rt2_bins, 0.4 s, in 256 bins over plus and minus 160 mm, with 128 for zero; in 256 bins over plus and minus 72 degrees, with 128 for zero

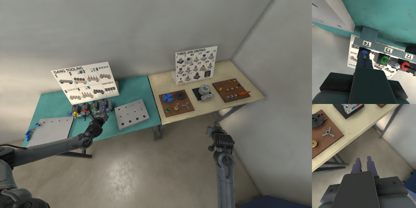R 529 -296 983, 60 -11 -79, -4 -99 11, 20. L 479 503 957, 83 37 -41, -45 89 -12, 5. Base. Head 15 60. Camera 224 16 1675, 49 13 -86, 26 -97 0

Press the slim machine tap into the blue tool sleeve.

0 128 128 128 128 128 128 200 128 126 126 128 128 128 255 128 128 128 128 128
